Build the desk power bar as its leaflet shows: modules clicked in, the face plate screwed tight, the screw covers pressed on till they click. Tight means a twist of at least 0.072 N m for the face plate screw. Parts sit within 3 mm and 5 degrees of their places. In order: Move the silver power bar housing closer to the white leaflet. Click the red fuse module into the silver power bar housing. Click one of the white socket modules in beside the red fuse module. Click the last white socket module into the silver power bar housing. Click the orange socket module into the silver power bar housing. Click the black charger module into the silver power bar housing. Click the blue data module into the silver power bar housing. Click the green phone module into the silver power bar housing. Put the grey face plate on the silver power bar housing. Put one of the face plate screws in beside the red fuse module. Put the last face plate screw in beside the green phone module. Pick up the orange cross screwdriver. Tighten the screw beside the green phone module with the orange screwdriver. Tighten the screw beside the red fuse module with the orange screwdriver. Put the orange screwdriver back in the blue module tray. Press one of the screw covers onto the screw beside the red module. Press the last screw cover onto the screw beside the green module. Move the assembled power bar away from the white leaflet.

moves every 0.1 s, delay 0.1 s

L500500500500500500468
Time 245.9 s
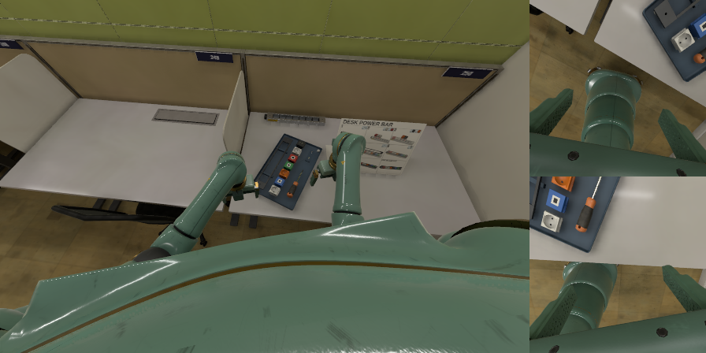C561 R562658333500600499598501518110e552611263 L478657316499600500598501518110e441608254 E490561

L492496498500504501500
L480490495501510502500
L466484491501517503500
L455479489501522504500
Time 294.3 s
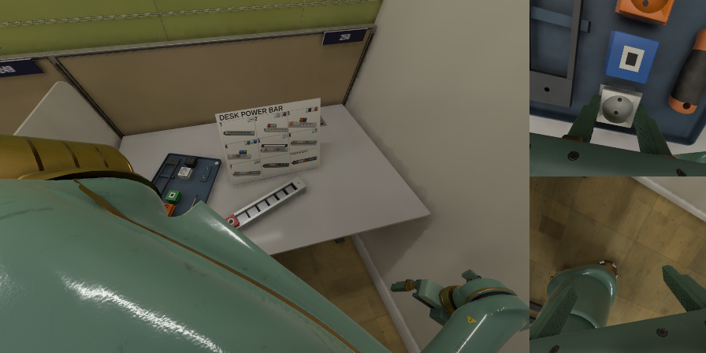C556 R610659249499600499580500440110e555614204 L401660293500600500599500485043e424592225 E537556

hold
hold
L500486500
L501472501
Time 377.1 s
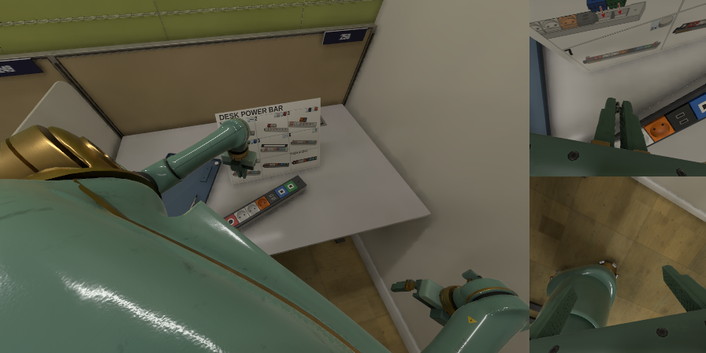C556 R610658248500600499580500440110e555614204 L482642350500600500598500478008e422597307 E537556

L555502503501479499500e550510510
L555501502501479499500e551508507
L555501501501478500500e552505504
L555502500501478500500e553501502
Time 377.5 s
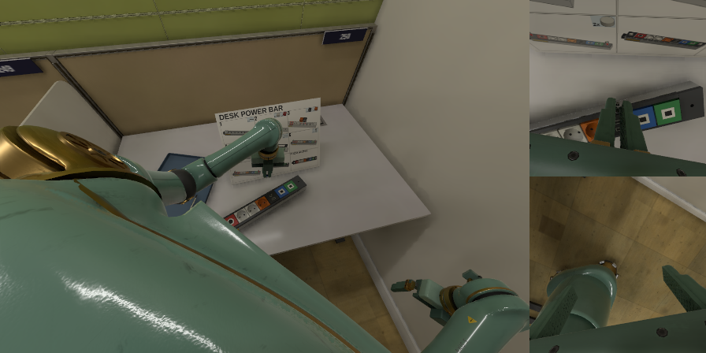C556 R610658248499600499580500440110e555614204 L506643352499600500600501510008e444601312 E537556

L554503500500478499500
L553504501500479499500
L549506501501480499500
L536512501501486499500
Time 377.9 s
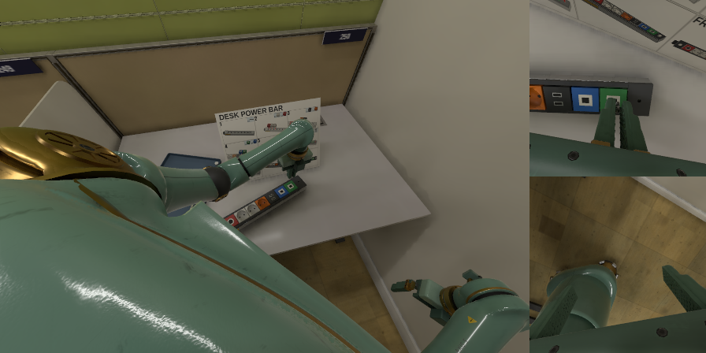C556 R610658248500600499580500440110e555614204 L529644352499600499591501541008e467599313 E537556

L520517501501494499500
L508512500501498499500
hold
L499501499
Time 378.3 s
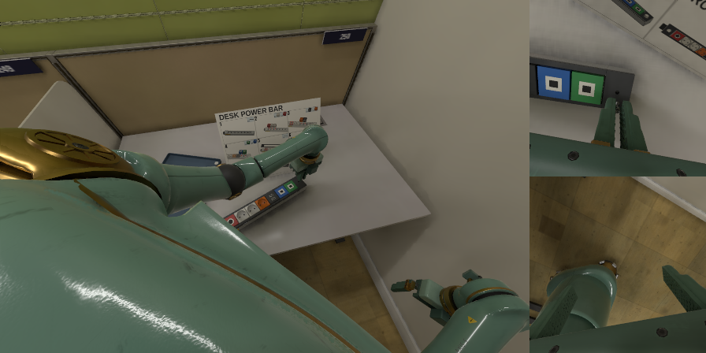C556 R610658248499600499580500440110e555614203 L538649353499600501587500550008e477597313 E537556

L499501500
hold
hold
L498502501
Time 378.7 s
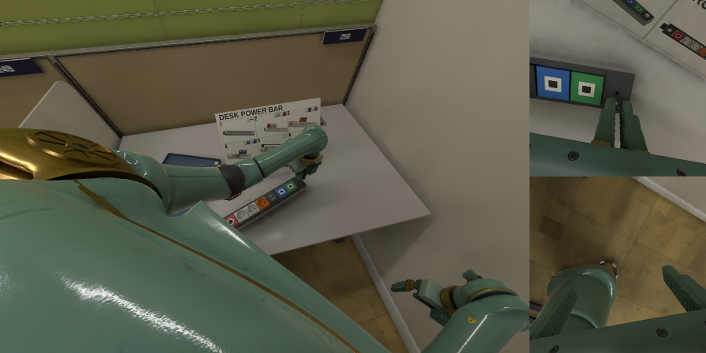C556 R610658248499600499580500440110e555614204 L538650353500600501587500550008e477597313 E537556

L497504501
L497504502
L498504502
L498504502
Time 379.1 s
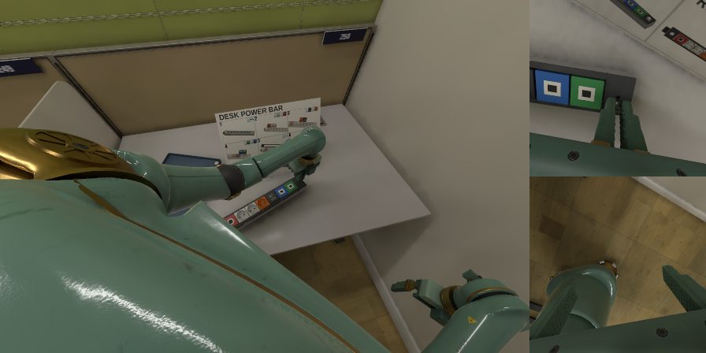C556 R610658248499600499580500440110e555614204 L537651353500600501587500550008e476597313 E537556

L498504501
L499504500
L500503500
L500502500
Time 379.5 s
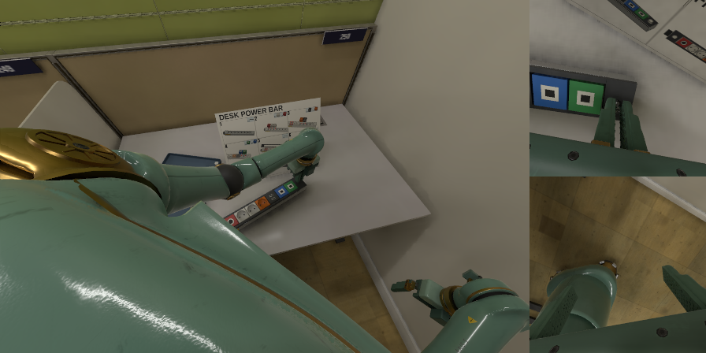C556 R610658248499600499580500440110e555614204 L536653354500600501587500550008e476597314 E537556

L500502500
L500503499
L500503499
L499503500
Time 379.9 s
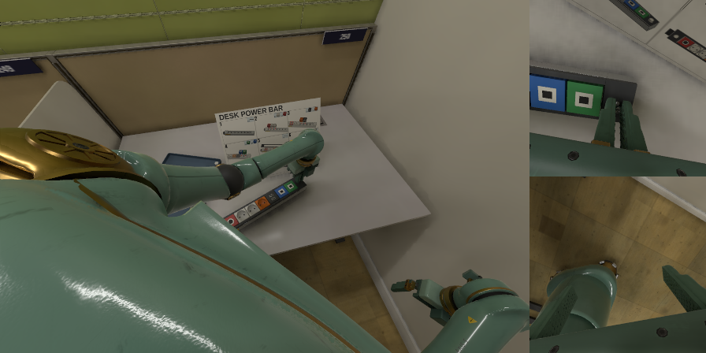C556 R610658248499600499580500440110e555614204 L536654354500600501587500550008e476597313 E537556

L499503500
L499502500
L500502500
L500502500
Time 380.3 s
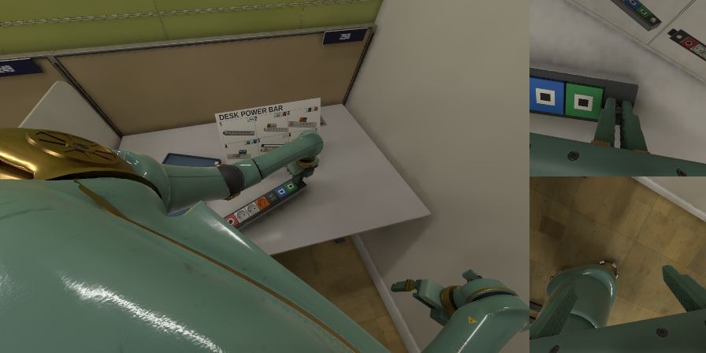C556 R610658248499600499580500440110e555614204 L536656354500600501587500550008e476597313 E537556

L500500500
hold
hold
hold
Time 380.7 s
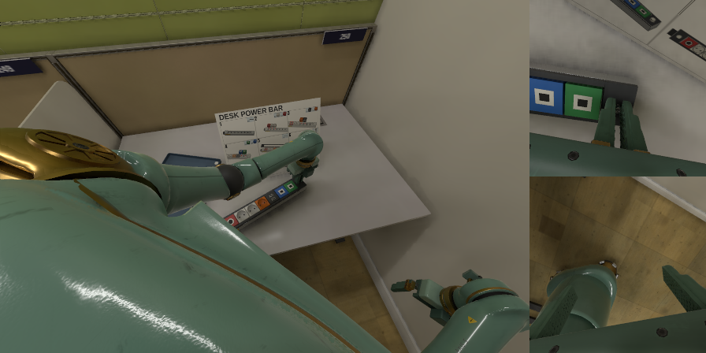C556 R610658248499600499580500440110e555614203 L536656354500600501587500550008e476597313 E537556

hold
hold
L500499499
L500498499
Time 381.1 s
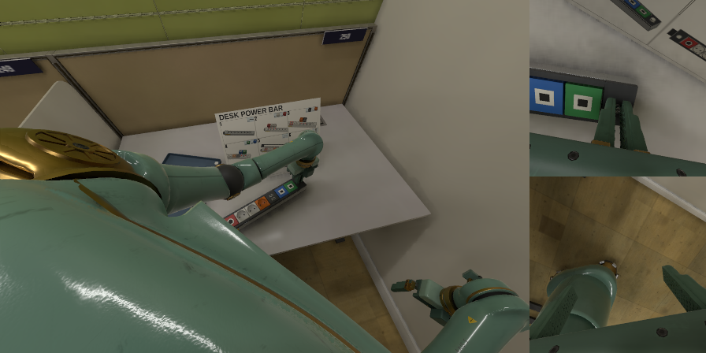C556 R610658248499600499580500440110e555614204 L536656354500600501587500550008e476597313 E537556

L500497500
hold
hold
hold
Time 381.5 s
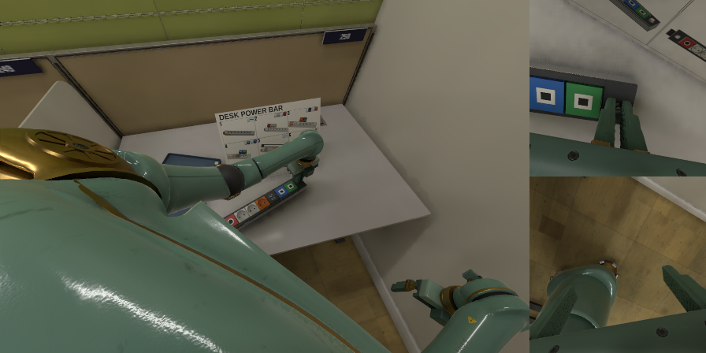C556 R610658248499600499580500440110e555614204 L536655354500600501587500550008e476597313 E537556

L499501499
L499502499
L500503500
L500503500
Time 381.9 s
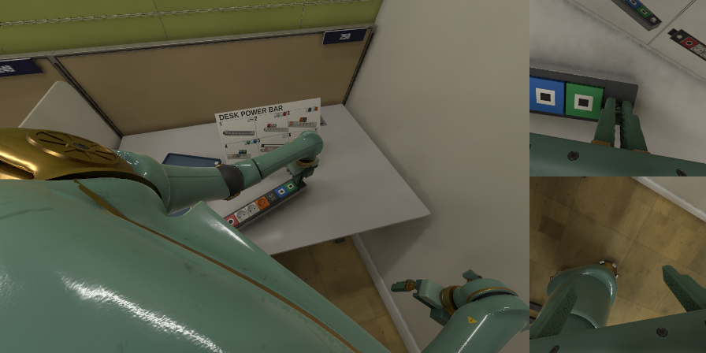C556 R610658248499600499580500440110e555614204 L536656354500600501587500550008e476597313 E537556

L500500500
hold
hold
hold
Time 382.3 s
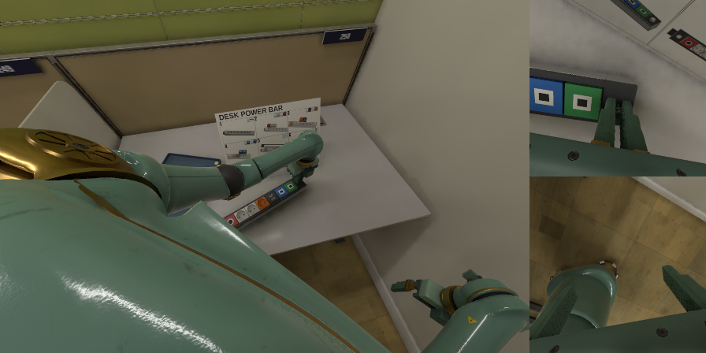C556 R610658248499600499580500440110e555614204 L536656354500600501587500550008e476597313 E537556

hold
hold
L500499500
L500497500
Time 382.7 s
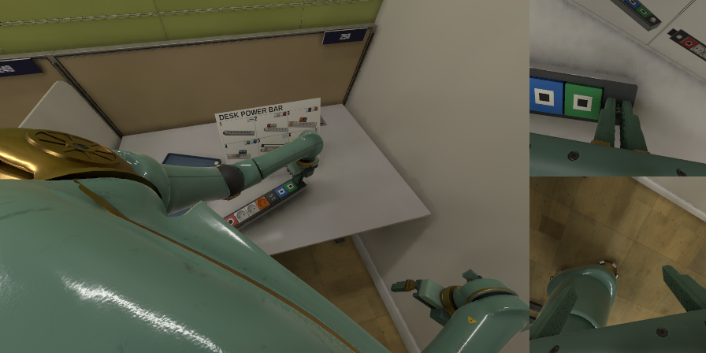C556 R610658248499600499580500440110e555614204 L536656354500600501587500550008e476597313 E537556

hold
L499498500
hold
L500501499
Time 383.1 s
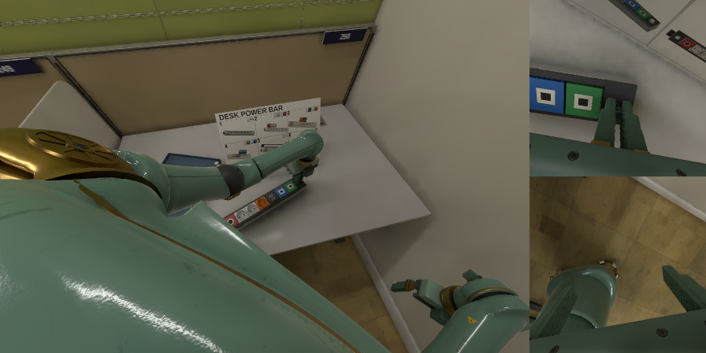C556 R610658248499600499580500440110e555614204 L536655354500600501587500550008e476597313 E537556

L500502499
L500502500
L500502500
L500503500
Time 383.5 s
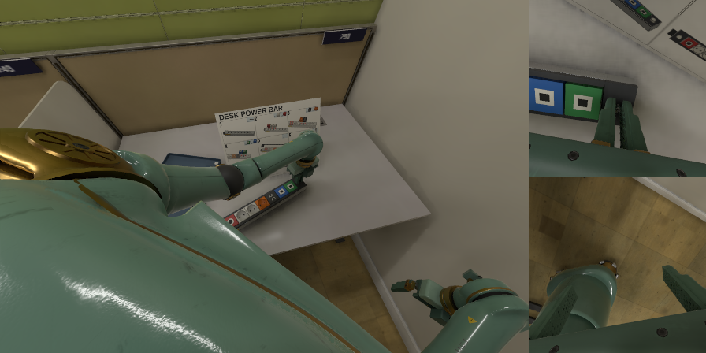C556 R610658248499600499580500440110e555614204 L536656354500600501587500550008e476597313 E537556

hold
L499501500
L499499500
hold
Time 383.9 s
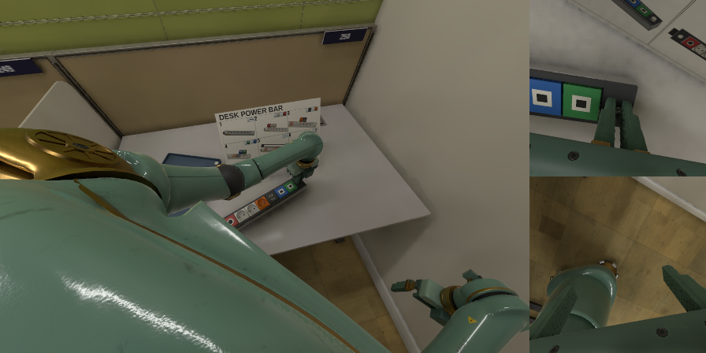C556 R610658248499600499580500440110e555614204 L536657354500600501587500550008e476597313 E537556

hold
hold
hold
hold
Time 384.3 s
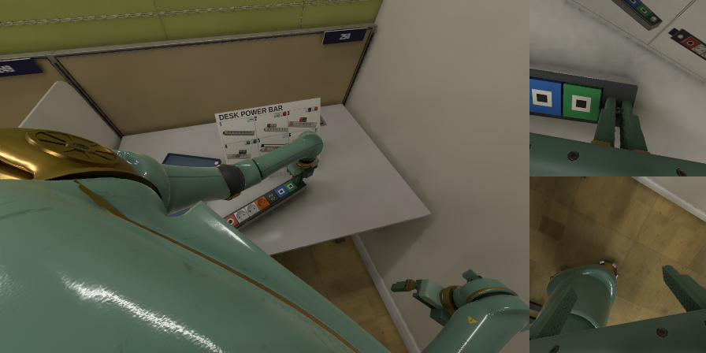C556 R610658248499600499580500440110e555614204 L536657354500600501587500550008e476597313 E537556

L499499500500523500500
L499499500500545500500
L499499500500553500500
L499499500500555500500
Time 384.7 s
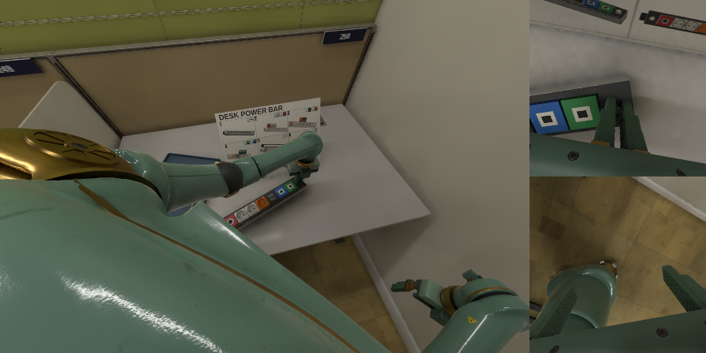C556 R610658248499600499580500440110e555614203 L536657354500600501600500510008e475596315 E537556

L499499500500556499500
L498499500500555500500
L498499500500554500500
L498499499500555500500
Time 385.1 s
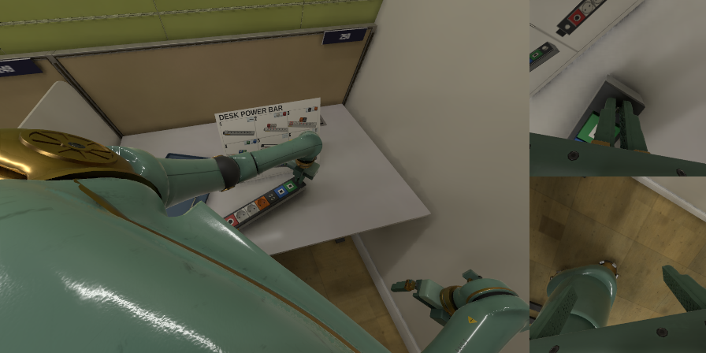C556 R610658248499600499580500440110e555614203 L536657354501600500575500434008e473594318 E537556

L498499499500555500500
L498499499500555500500
L498499500500555500500
L498499500500555500500
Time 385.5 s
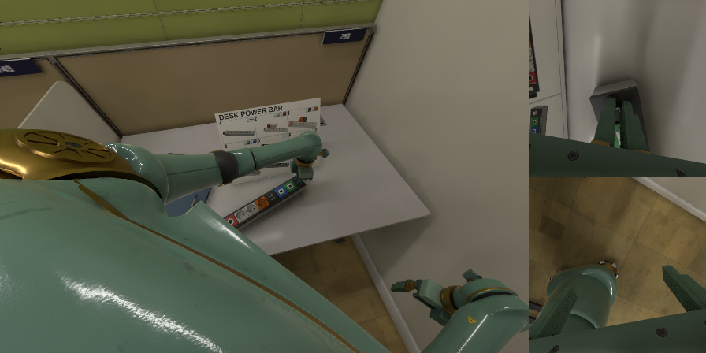C556 R610658248499600499580500440110e555614203 L536657354501600500503500400008e472592321 E537556

L498499500500556500500
L498499500500555500500
L499499500500555500500
L499499500500555500500
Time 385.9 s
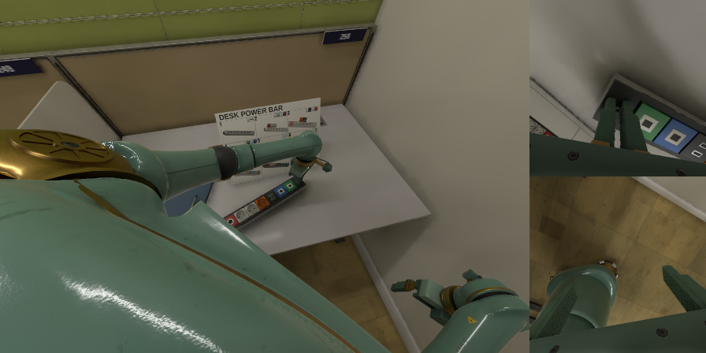C556 R610658248499600499580500440110e555614204 L536657354500600499429499430008e471590323 E537556

L499499500500555499500
L499499500500555499500
L500499500501555499500
L500499500501554499500
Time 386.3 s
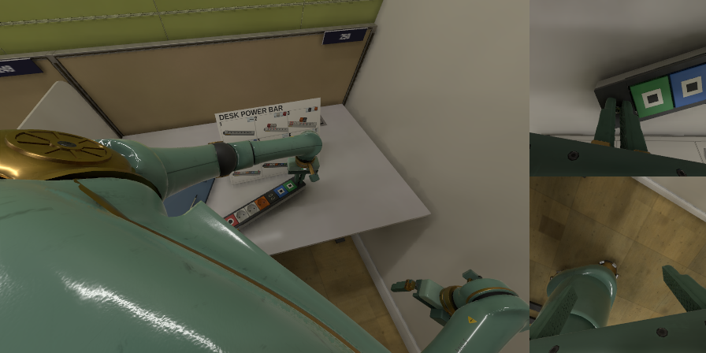C556 R610658248499600499580500440110e555614204 L536657354499600499400500506008e471588325 E537556

L500499500500554499500
L500499500500555500500
L501499500500554500500
L501499500499550499500
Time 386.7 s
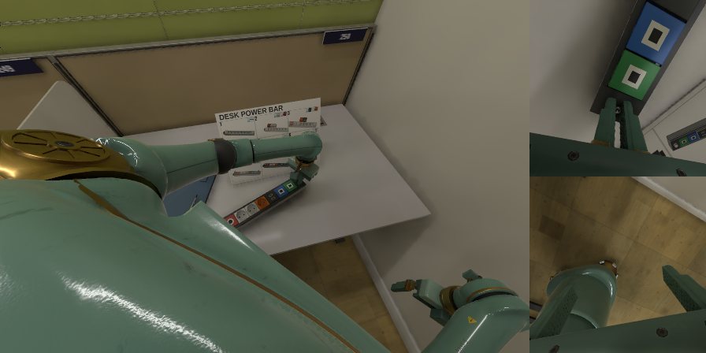C556 R610658248499600499580500440110e555614204 L536657354499600500436499577008e471587327 E537556

L501499500499532499500
hold
hold
hold
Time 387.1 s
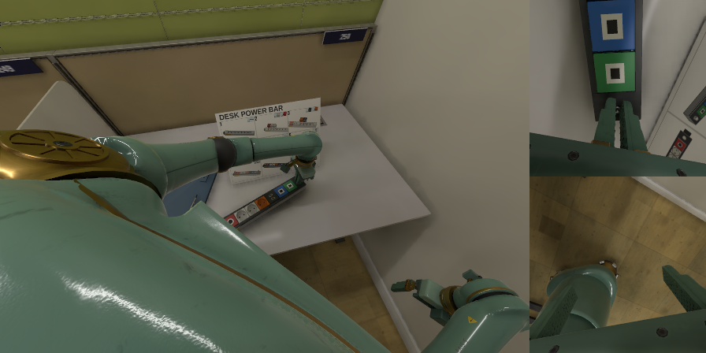C556 R610658248499600499580500440110e555614204 L536657354499600500469500595008e471586327 E537556

L501499499500500500514
L502499499500500500507
L501499500
hold
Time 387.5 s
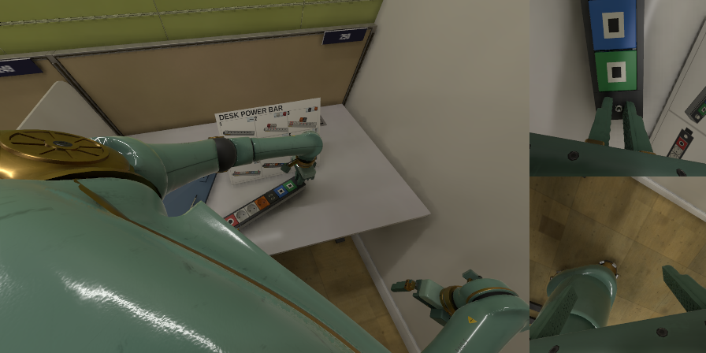C556 R610658248499600499580500440110e555614204 L536657354499600500470500595015e471586327 E537556

L499493500
L500480500
L492474497500497500529
L476477491500493500500
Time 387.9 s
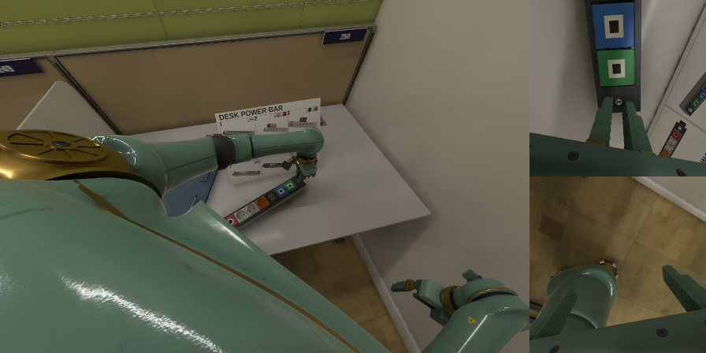C556 R610658248499600499580500440110e555614204 L536651354499600500469500595015e470585329 E537556

L462486486499489500500
L453495484499487500500
L450501482498486501500
L450503481498485501500
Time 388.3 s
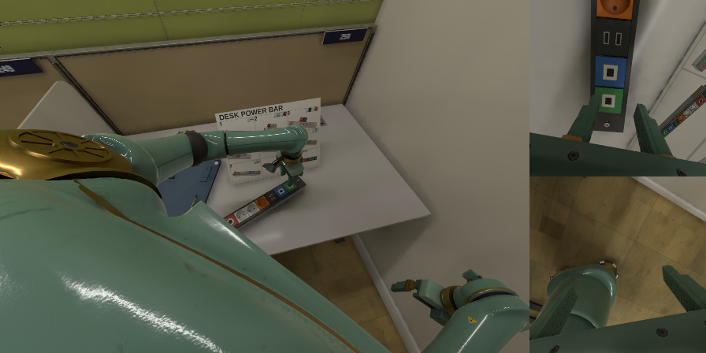C556 R610658248499600499580500440110e555614204 L519646348500600500454500589044e452584331 E537556

L450504481499485501500
L450504481499486501500
L450503481498486501500
L449503481498485501500
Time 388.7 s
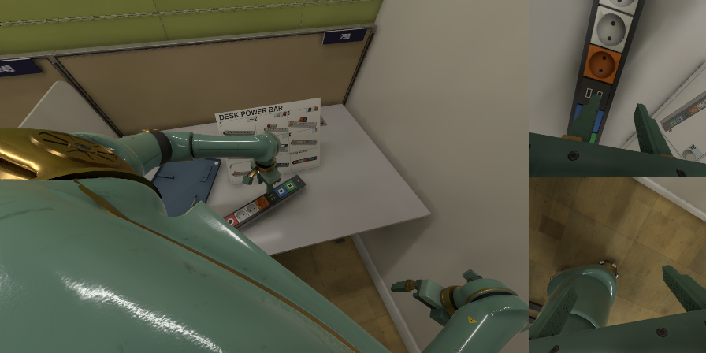C556 R610658248499600499580500440110e555614204 L498647340500600499436501577044e431582329 E537556

L449504481498485501500
L450503482499485501500
L450503482499485501500
L450503481499486501500
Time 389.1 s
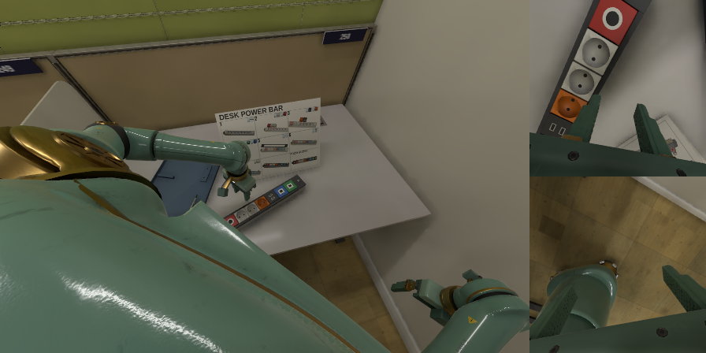C556 R610658248499600499580500440110e555614204 L477649332500600497421501561044e411573325 E537556

L450503481499486501500
L450503482498486501500
L451502482498486501500
L451502481499486501500
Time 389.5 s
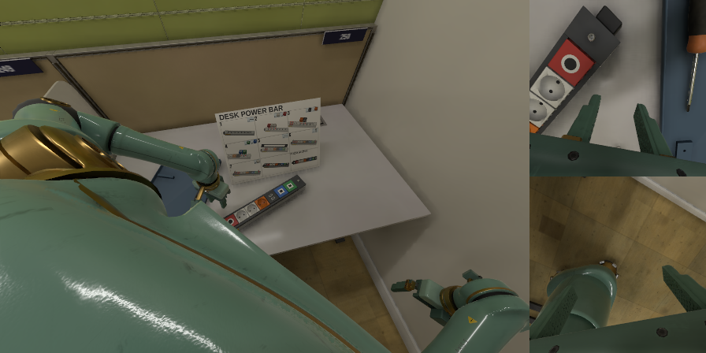C556 R610658248499600499580500440110e555614204 L455650324499600495409501542044e398556321 E537556

L450503481499486501500
L451503482499486500500
L457502484499487501500
L466501487499490501500
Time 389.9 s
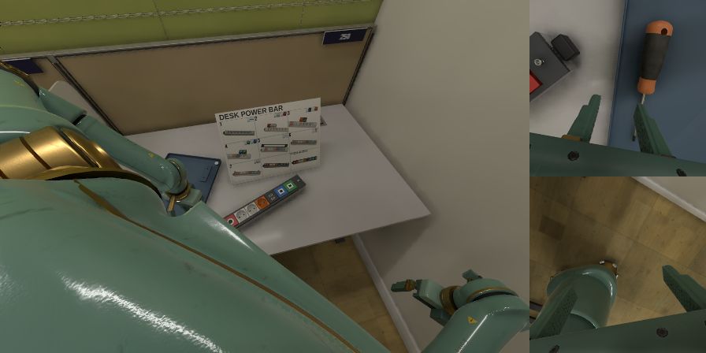C556 R610658248499600499580500440110e555614204 L434652316500600494402501522044e393539320 E537556

L477500491500494501500
L490500496500497500500
L498500499
hold
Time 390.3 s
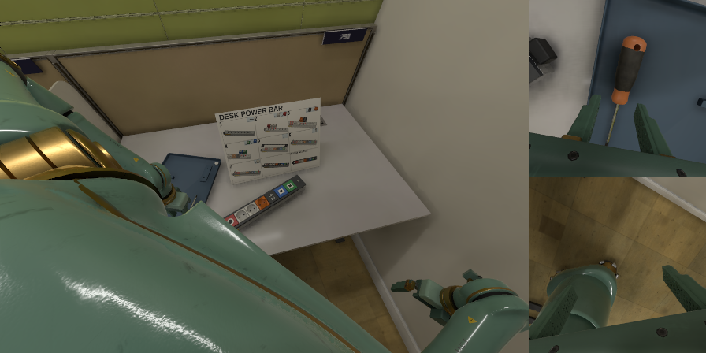C556 R610658248499600499580500440110e555614204 L426652313500600494401501514044e393533320 E537556

hold
L498509498500501501500
L497518497
L496520497499501501500
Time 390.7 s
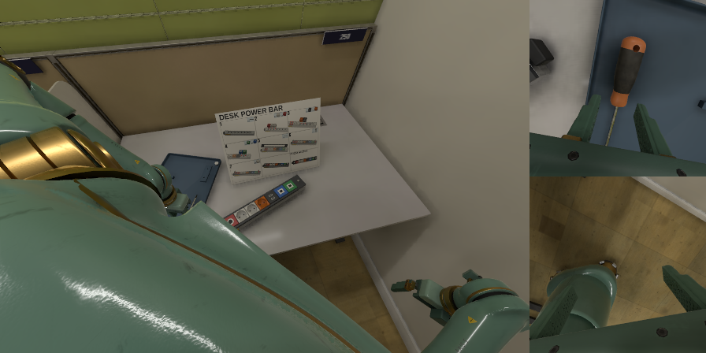C556 R610658248499600499580500440110e555614204 L425655312499600494401500515044e393535320 E537556

L497517498
L499514499
L500513499
L500509499
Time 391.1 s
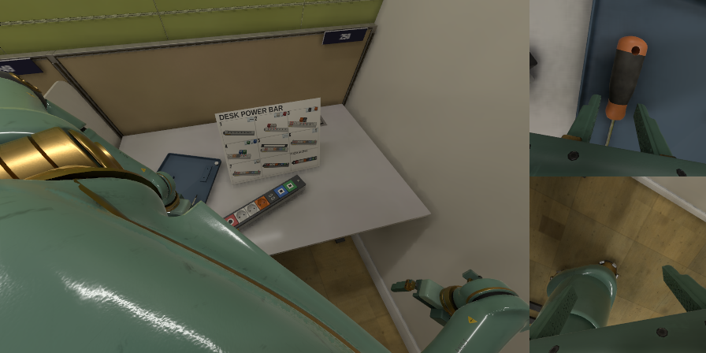C556 R610658248499600499580500440110e555614204 L424662312498600493401500515044e392542318 E537556

L500506499
L500504499
L500504500
hold
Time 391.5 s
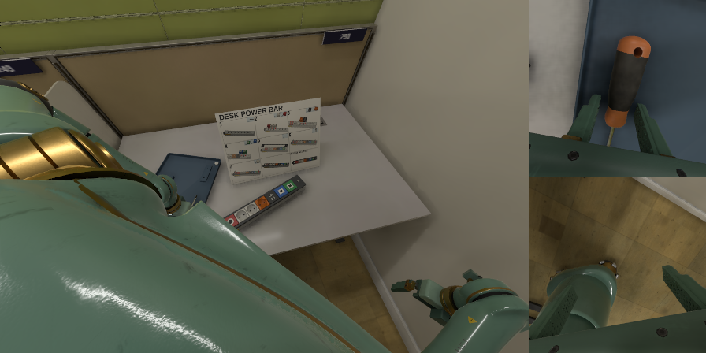C556 R610658248499600499580500440110e555614204 L424665311498600493401500515044e392546318 E537556

hold
L500499500500501500460
L500499500500501500460
L500500500500500500465
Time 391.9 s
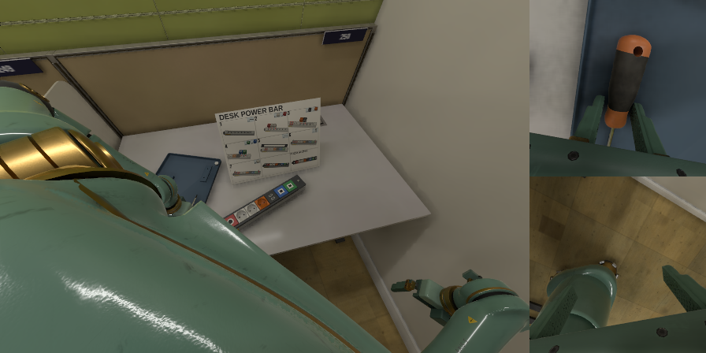C556 R610658248499600499580500440110e555614204 L425665311498600493401500516027e392546318 E537556

hold
hold
hold
R502489501502500498460 L500488499
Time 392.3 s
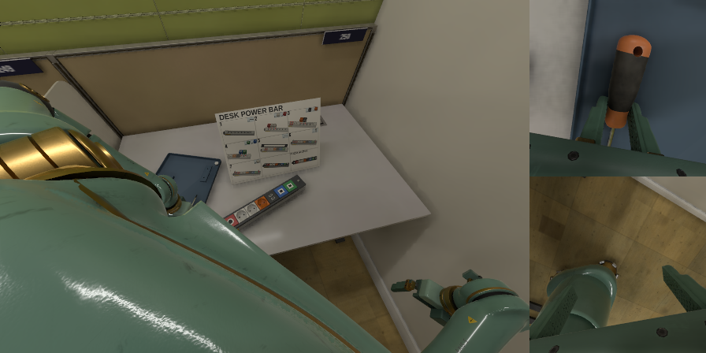C556 R610658248499600499580500440110e555614204 L424665311498600493401499516027e392546318 E537556

R504477503504500495460 L500475499
R506466505507500492460 L500463500
R508459506508500491500e503500493 L500456500
R508455507508500490500e508500492 L500452500
